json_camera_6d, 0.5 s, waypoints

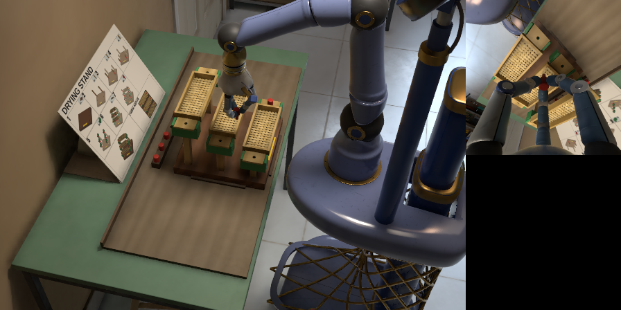R 10 -125 1679, 4 63 77, -100 2 4, 12, tips 0 -13 146, 13 7 146, -13 7 146. Base. Camera 1420, 0 -68 -74
{"arm": {"position": [0.010, -0.125, 1.679], "rotation": [-0.007, 0.773, -0.635, -0.999, 0.022, 0.038], "gripper": 0.012, "thumb": [0.000, -0.013, 0.146], "index": [0.013, 0.007, 0.146], "middle": [-0.013, 0.007, 0.146]}, "base": [0.000, 0.000, 0.000]}

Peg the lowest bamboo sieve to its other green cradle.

{"arm": {"position": [0.059, -0.041, 1.718], "rotation": [0.244, 0.748, -0.618, -0.969, 0.207, -0.133], "gripper": 0.000, "thumb": [0.000, -0.003, 0.140], "index": [-0.001, -0.001, 0.138], "middle": [0.002, -0.002, 0.138]}, "base": [0.000, 0.000, 0.000]}
